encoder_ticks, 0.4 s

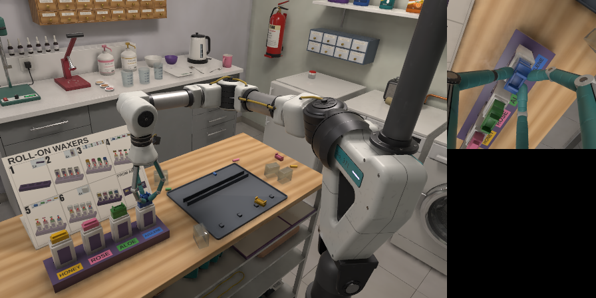R joints 75 62 -73 96 -98 94 89, 508 -319 153, 0 -2 -100, -55 83 -2, 17, tips 0 -18 199, 9 8 198, -10 8 198. Torso joints 433. Base. Camera 395 517 811, -13 -86 -49, -99 11 6
2902,2758,1219,3143,933,3123,3061,17,0,-18,199,9,8,198,-10,8,198,433,0,0,2048

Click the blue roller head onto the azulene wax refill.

2896,2756,1216,3139,930,3116,3059,13,0,9,188,-4,-16,188,1,-13,190,433,0,0,2048
